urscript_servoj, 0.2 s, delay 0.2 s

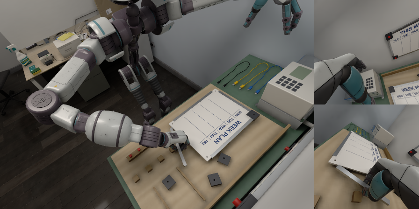R joints 116 58 -113 103 110 -38 -41, 678 -214 54, 2 -1 -100, 32 95 0, 9, tips 22 42 153, 29 71 154, 6 71 155. L joints 126 49 -66 104 70 -105 62, 720 244 520, 0 0 -100, -97 -26 0, 119, tips 22 14 152, 30 -130 154, 6 -130 154. Torso joints 471. Base. Camera 1022 -424 891, -59 27 -76, 59 79 -18
servoj([2.0288, 1.0129, -1.9664, 1.8055, 1.9187, -0.6554, -0.7070]) # right
rq_move(237) # right
set_thumb([0.022, 0.042, 0.153]) # right
set_index([0.029, 0.071, 0.154]) # right
set_middle([0.006, 0.071, 0.155]) # right
servoj([2.1912, 0.8601, -1.1531, 1.8233, 1.2228, -1.8357, 1.0783]) # left
rq_move(0) # left
set_thumb([0.022, 0.014, 0.152]) # left
set_index([0.030, -0.130, 0.154]) # left
set_middle([0.006, -0.130, 0.154]) # left
set_torso([0.471])
set_base([0.000, 0.000, 0.0000])

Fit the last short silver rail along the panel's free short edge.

servoj([2.0205, 0.9951, -1.9680, 1.8072, 1.8981, -0.6407, -0.6912]) # right
rq_move(255) # right
set_thumb([0.023, 0.055, 0.149]) # right
set_index([0.030, 0.064, 0.152]) # right
set_middle([0.006, 0.067, 0.153]) # right
set_base([0.000, 0.000, 0.0001])
